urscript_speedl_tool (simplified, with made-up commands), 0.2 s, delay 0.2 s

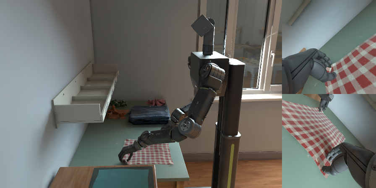R 152 854 1574, 0 100 0, -99 0 -14, 23, tips 13 21 105, 18 57 106, 3 58 105, -10 58 102, -23 60 92. L -119 848 1326, -28 96 -2, 96 28 9, 26, tips 13 -20 104, 17 -59 105, 3 -58 105, -11 -59 102, -23 -61 92. Base. Camera 867, -1 31 95, 100 2 0

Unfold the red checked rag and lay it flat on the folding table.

right: speedl(in_tool([0.000, -0.001, -0.006, 0.00, 0.00, 0.00]), a=5)
right: rq_move(174)
right: set_thumb([0.000, 0.000, 0.000])
right: set_index([0.000, 0.000, 0.000])
right: set_middle([0.000, 0.000, 0.000])
right: set_ring([0.000, 0.000, 0.000])
right: set_little([0.000, 0.000, 0.000])
left: speedl(in_tool([-0.023, -0.032, 0.010, 0.00, 0.00, 0.00]), a=5)
left: rq_move(171)
left: set_thumb([0.000, 0.000, 0.000])
left: set_index([0.000, 0.000, 0.000])
left: set_middle([0.000, 0.000, 0.000])
left: set_ring([0.000, 0.000, 0.000])
left: set_little([0.000, 0.000, 0.000])
set_base([0.000, 0.000, 0.00])
